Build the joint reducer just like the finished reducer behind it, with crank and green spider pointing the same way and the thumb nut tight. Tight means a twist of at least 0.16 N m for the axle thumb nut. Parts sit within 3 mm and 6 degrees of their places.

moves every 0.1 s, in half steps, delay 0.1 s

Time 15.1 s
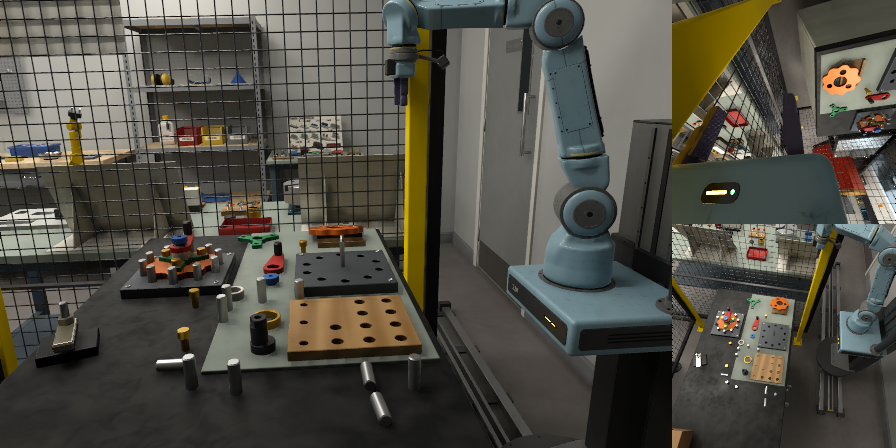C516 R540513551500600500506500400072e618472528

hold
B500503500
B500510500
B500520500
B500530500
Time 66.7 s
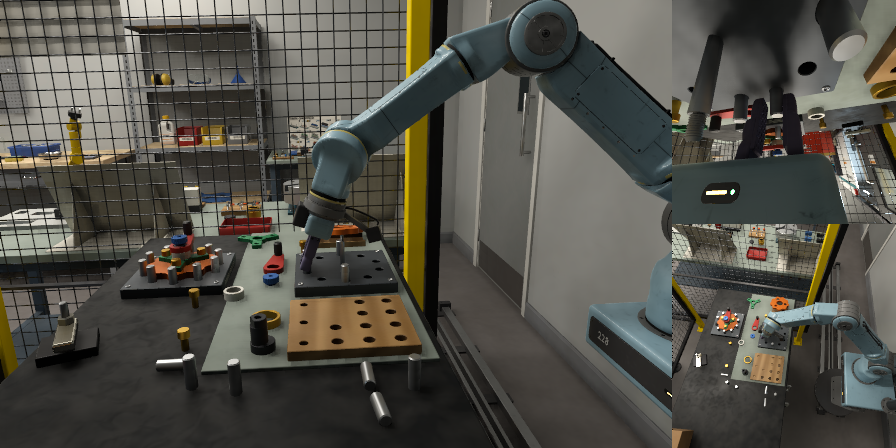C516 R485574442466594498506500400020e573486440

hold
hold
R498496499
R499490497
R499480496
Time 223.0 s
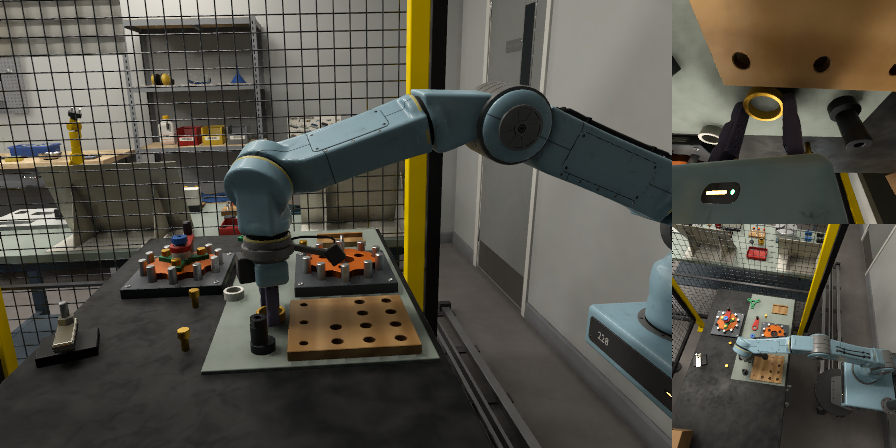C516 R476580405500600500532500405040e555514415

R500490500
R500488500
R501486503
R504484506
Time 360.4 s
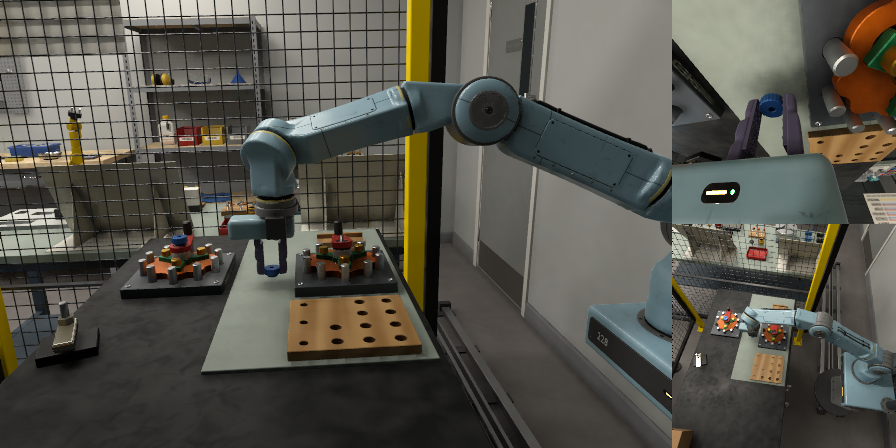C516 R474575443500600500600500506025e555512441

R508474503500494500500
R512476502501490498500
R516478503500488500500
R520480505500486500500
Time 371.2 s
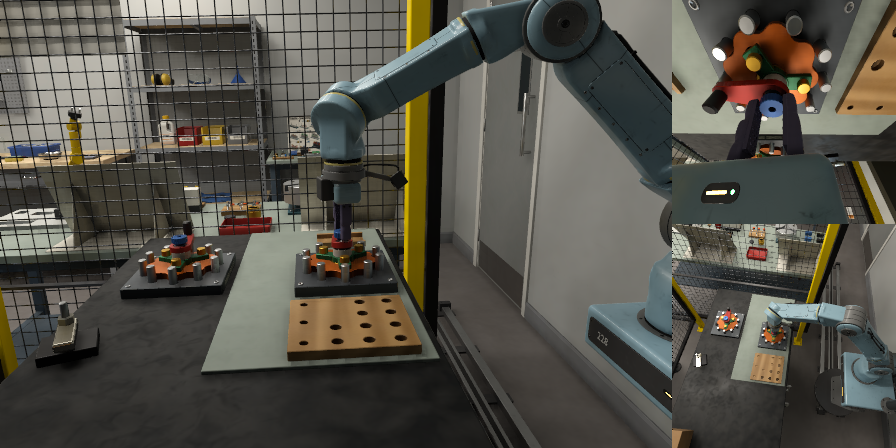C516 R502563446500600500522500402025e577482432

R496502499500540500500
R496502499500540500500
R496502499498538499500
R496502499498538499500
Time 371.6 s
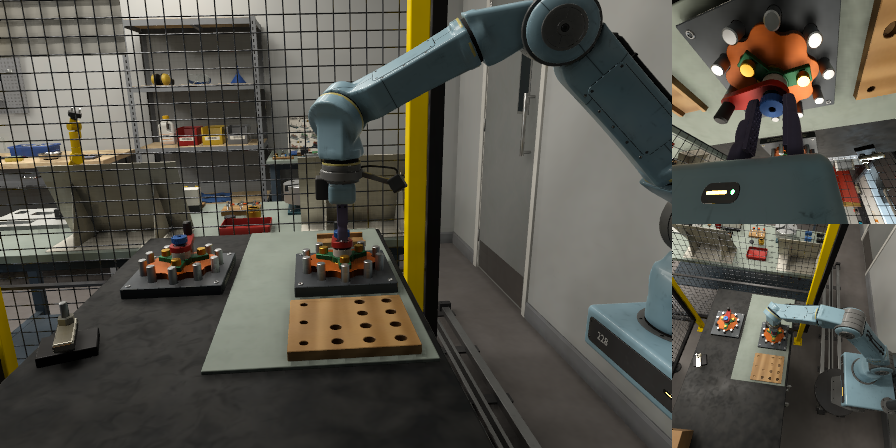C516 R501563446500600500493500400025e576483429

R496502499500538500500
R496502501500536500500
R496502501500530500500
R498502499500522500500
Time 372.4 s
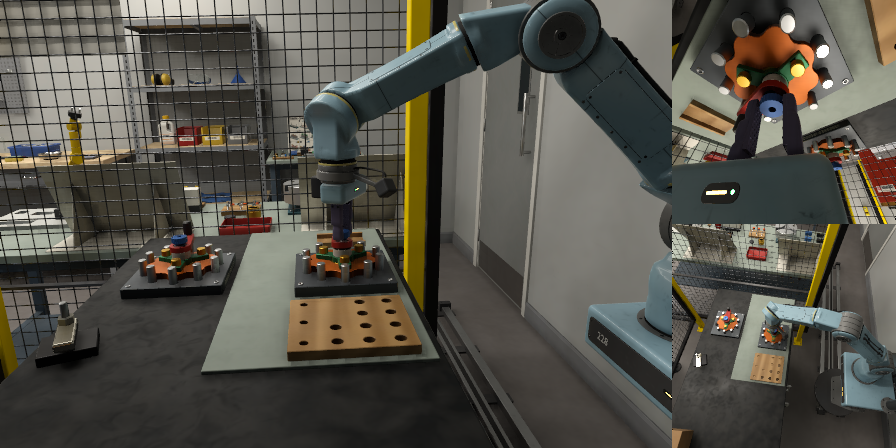C516 R500563446500600500459500409025e575485427

hold
R500502500500508500500
R498502499500516500500
R497502501500526500500
R497502501500534500500
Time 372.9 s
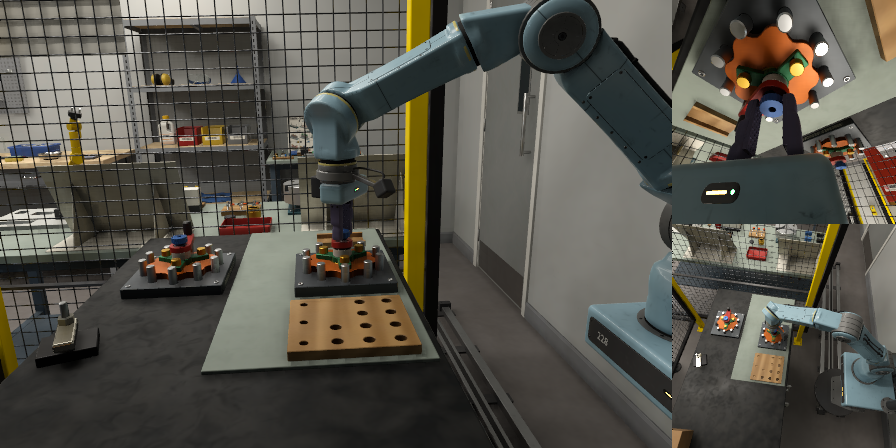C516 R500563446500600500451500413025e574485426

R497502503500538500500
R497502503500538500500
R497500503500536500500
R497500503500536500500
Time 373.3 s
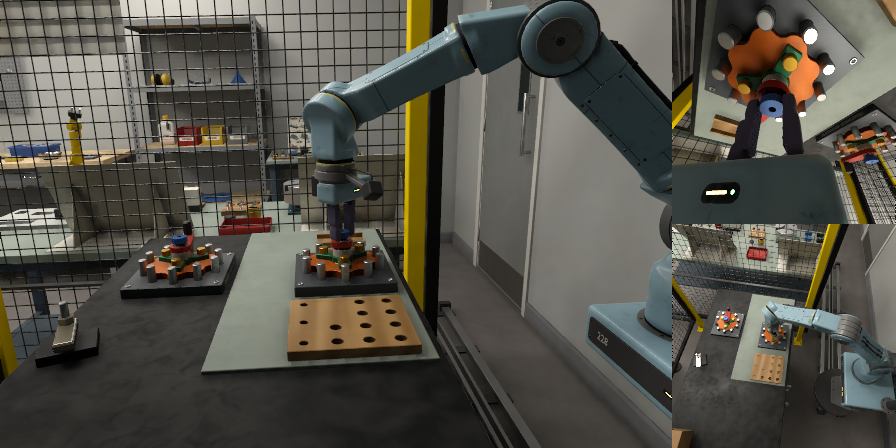C516 R499563447500600500429500429025e573486424

R497500503500538500500
R497500503500538500500
R499500504500536500500
R499500504500536500500
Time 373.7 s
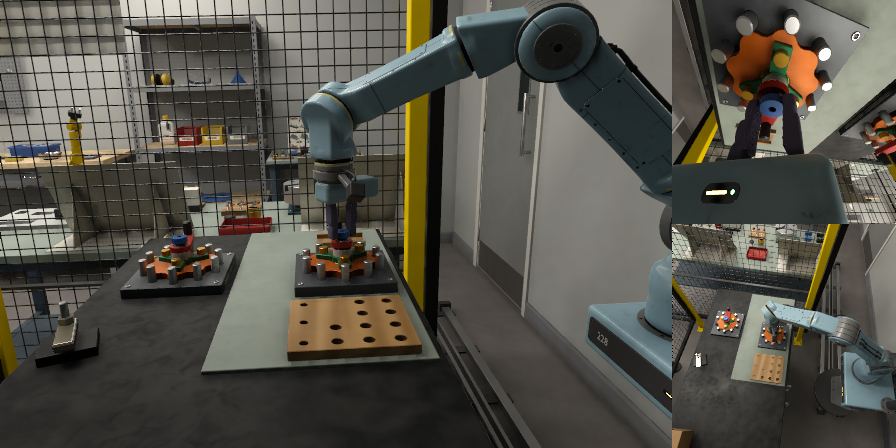C516 R498563447500600500412500452025e572488422

R499500504500538500500
R499500504500538500500
R499500504500536500500
R499500504500536500500
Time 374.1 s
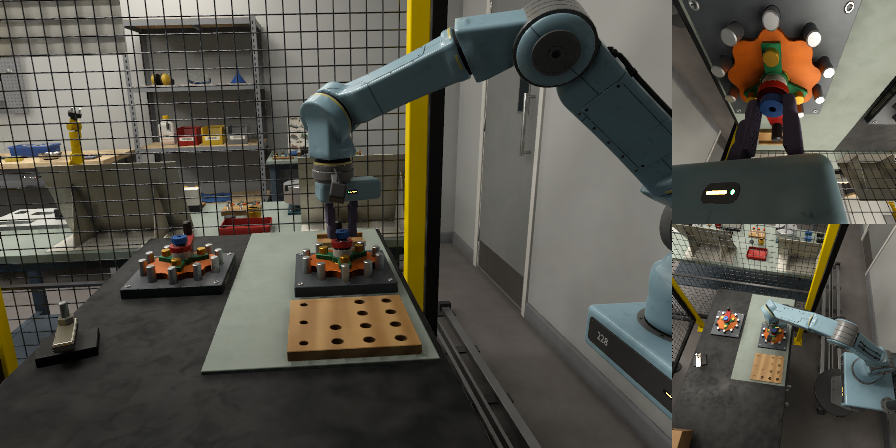C516 R498563448500600500402500478025e571489420

R499500504500536500500
R501500504500538500500
R501500504500538500500
R501500504500536500500
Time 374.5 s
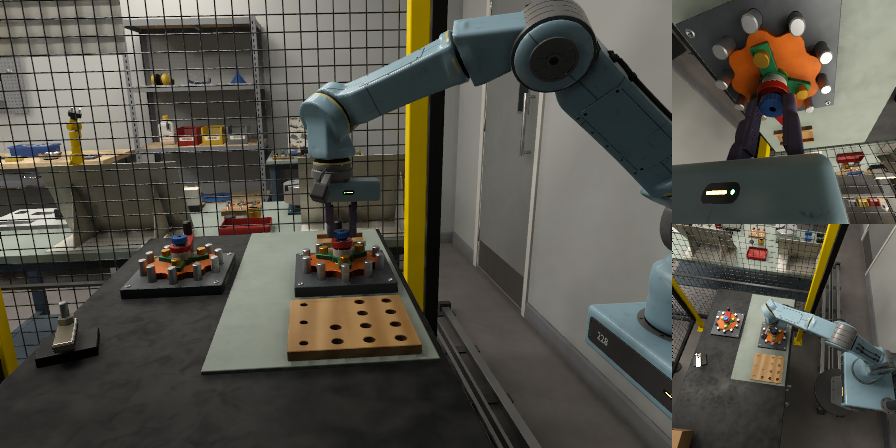C516 R498563449500600500400500506025e570490418

R501500504500536500500
R501500504500538500500
R501500504500536500500e495510484
R501500504500536500500
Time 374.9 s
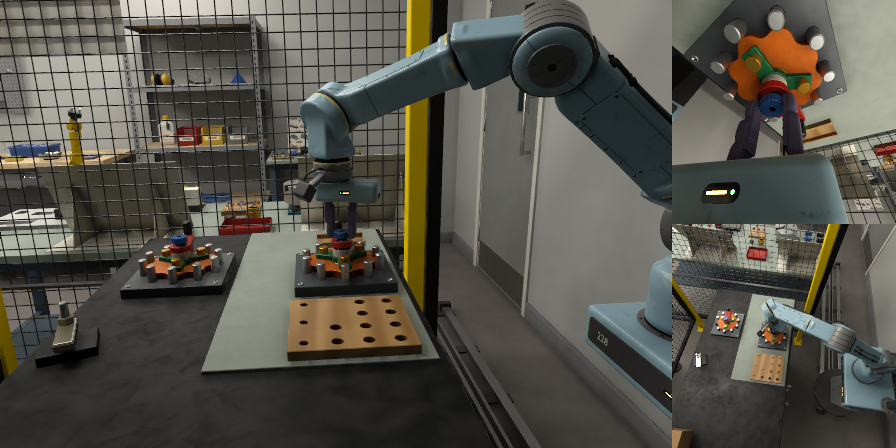C516 R498563450500600500406500533025e569492416

R501500504500538500500
R501500504500538500500
R501500503500536500500
R501500503500536500500
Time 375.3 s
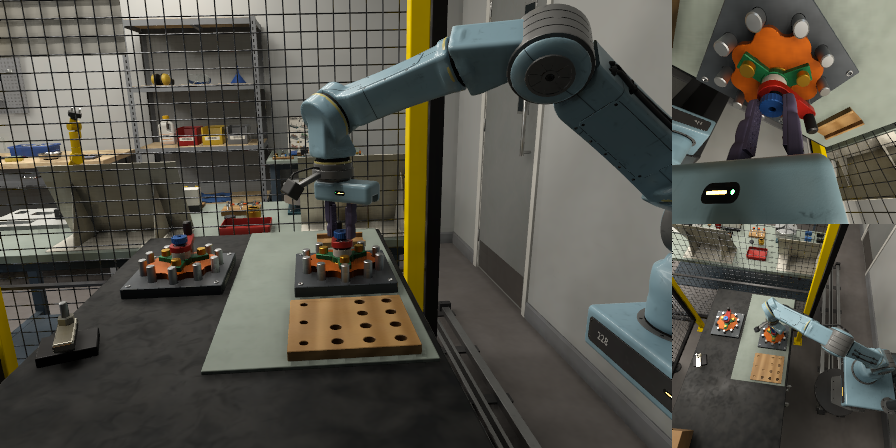C516 R498563451500600500418500558025e568494413

R503500503500538500500
R503500503500536500500
R503500503500536500500
R503500503500538500500
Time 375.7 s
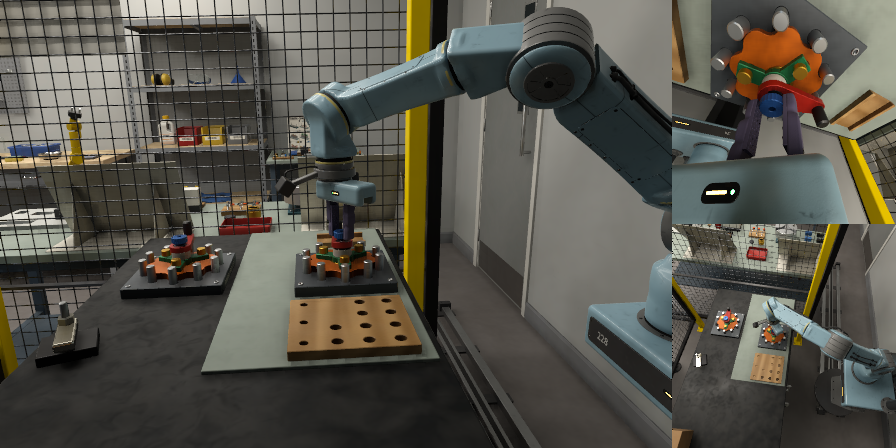C516 R499563451500600500437500578025e568495411

R503500503500538500500
R503500503500536500500
R503500503500536500500
R504500501500538500500
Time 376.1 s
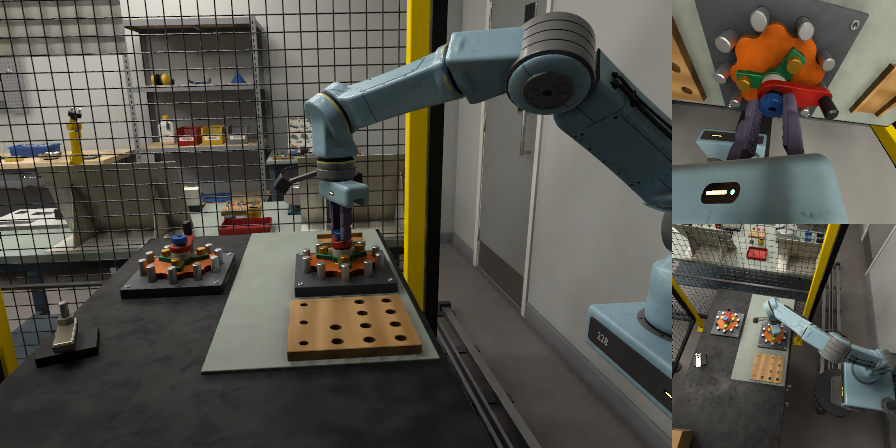C516 R499563452500600500462500592025e567497409

R504500501500538500500
R504500501500536500500
R504500501500536500500
R504498501500538500500
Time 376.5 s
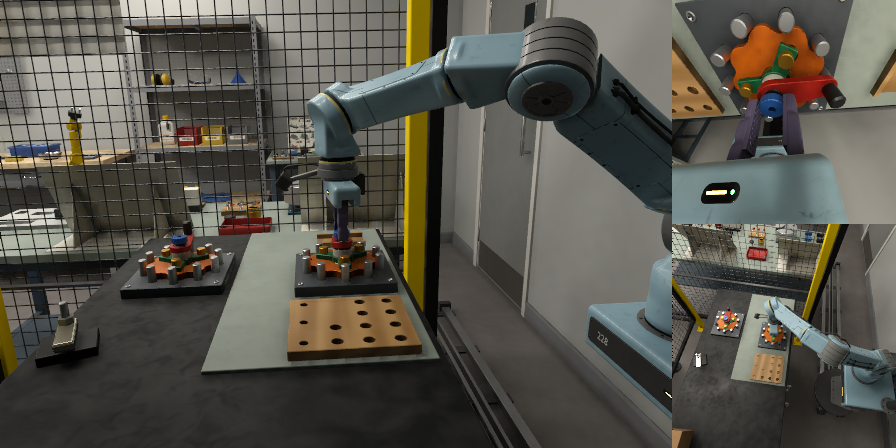C516 R500563452500600500489500599025e566499406

R504498501500538500500
R504498499500536500500
R504498499500536500500
R503498499500538500500
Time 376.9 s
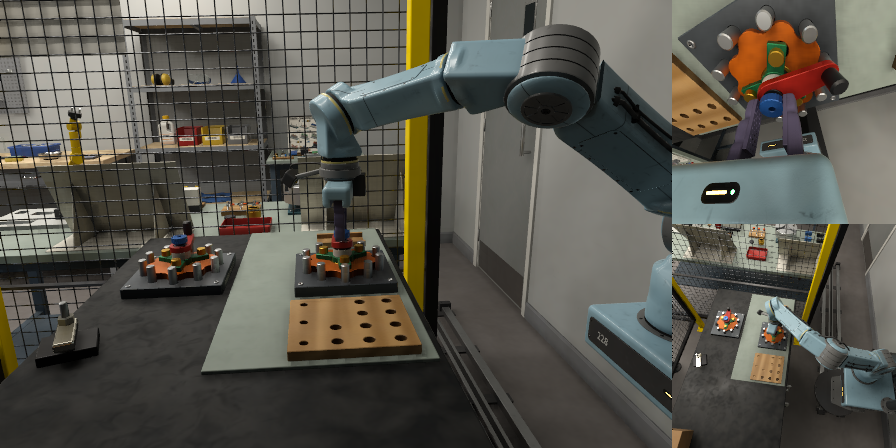C516 R501563452500600500517500599025e566501403

R504498499500538500500
R504498499500536500500
R503498499500528500500
R503498499500520500500
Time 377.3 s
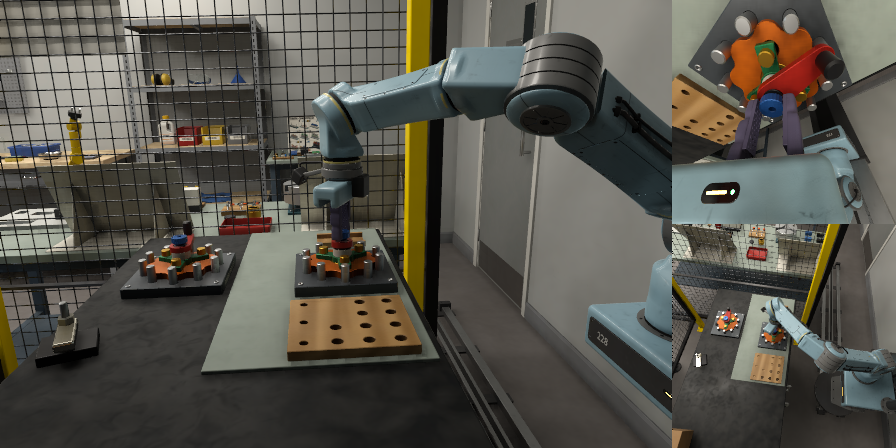C516 R502563452500600500543500590025e565504401

R500498500500510500500
R500498500500504500500
hold
hold
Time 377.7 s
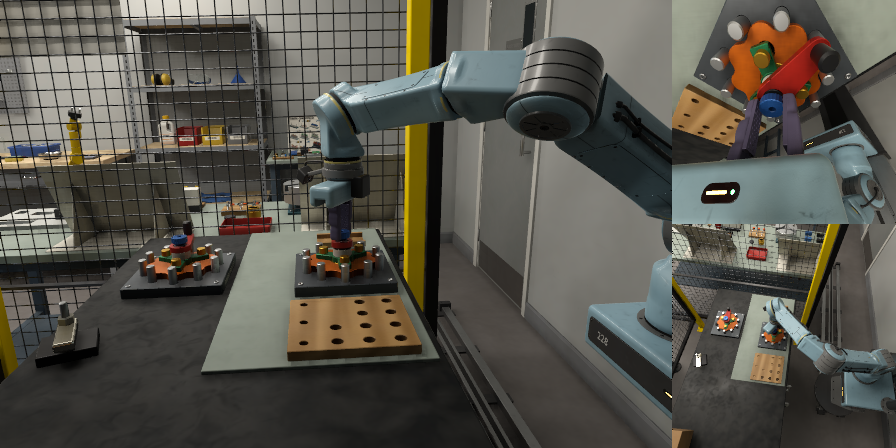C516 R502563452500600500549500587025e565504400

hold
R500498500500500500515
R500498500500500500513
hold
hold
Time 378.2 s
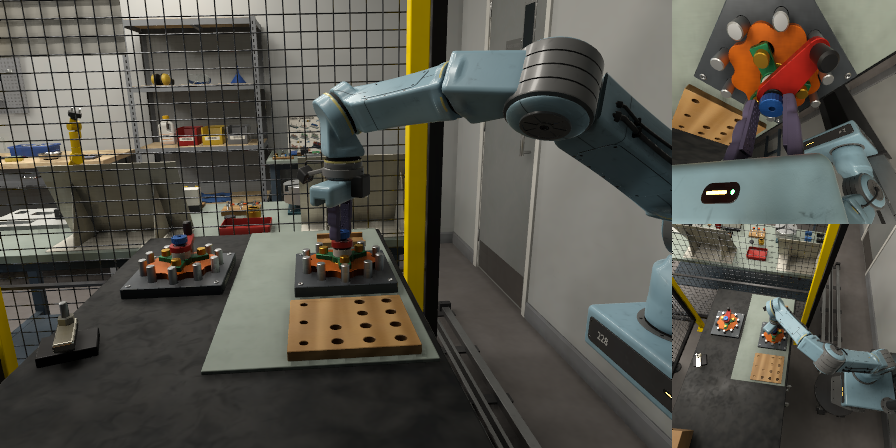C516 R502563452500600500549500587037e565504400

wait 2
R500502500
R503502503
R502500505
R502500505
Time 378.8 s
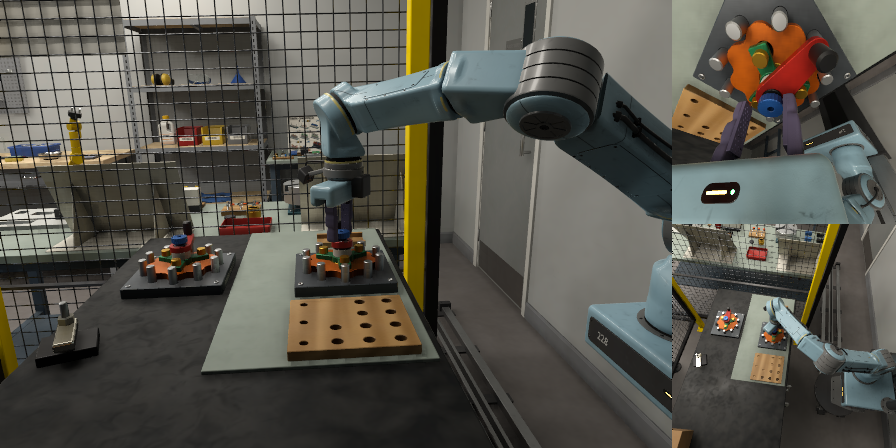C516 R503563453500600500549500587038e565504400

hold
R501500503
hold
R500500500
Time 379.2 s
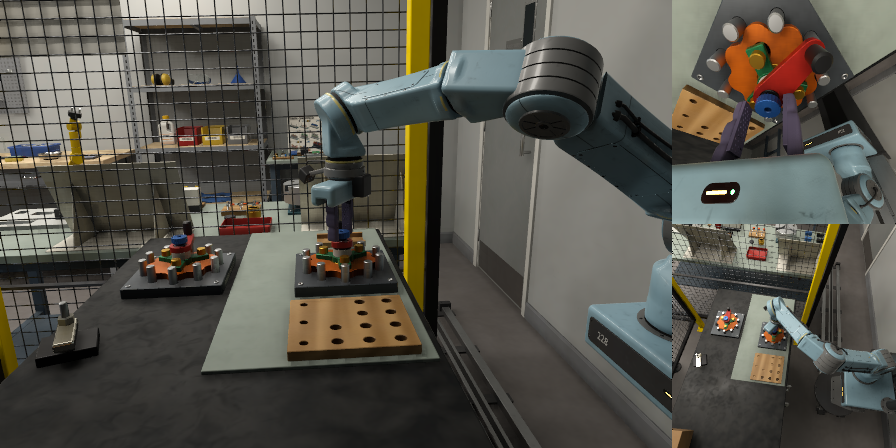C516 R503563453500600500549500587038e565504401

hold
hold
R499500502500492500500
R497500501500484500500
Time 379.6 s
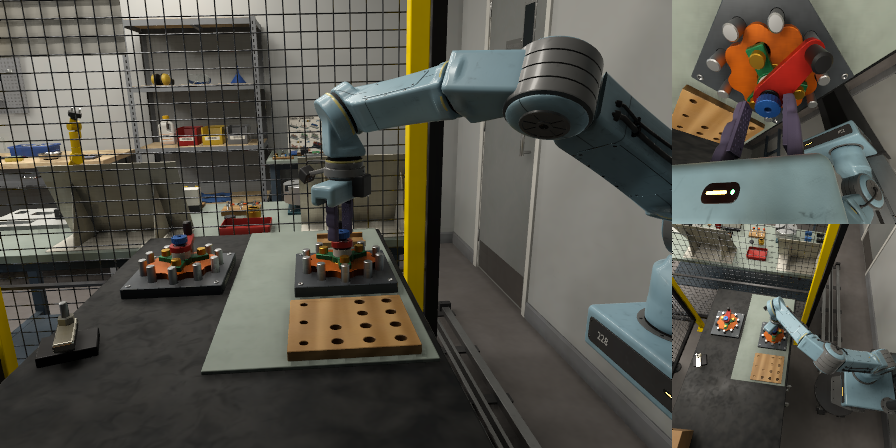C516 R503563453500600500547500588038e565504401

R495500502500470500500
R493500502500458500500
R491500501500444500500
R491500501500434500500
